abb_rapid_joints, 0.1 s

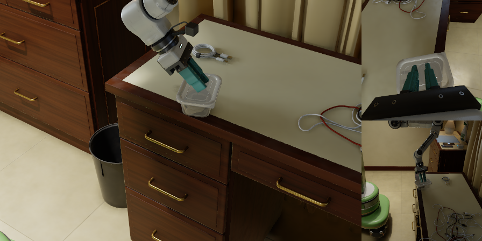R joints 5 95 130 127 -16 -51 81, 567 -353 67, 22 -61 -76, -94 -34 0, 19. Torso joints 429. Camera -319 -884 760, 65 44 -62, 55 -83 -1
MoveAbsJ [5.4,94.7,130.2,127.1,-16.2,-50.6,80.5], vmax, fine, tool0;
g_MoveTo 19.4;
Set_torso [429.3];

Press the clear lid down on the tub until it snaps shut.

MoveAbsJ [5.5,93.4,130.9,126.0,-15.1,-50.5,80.6], vmax, fine, tool0;
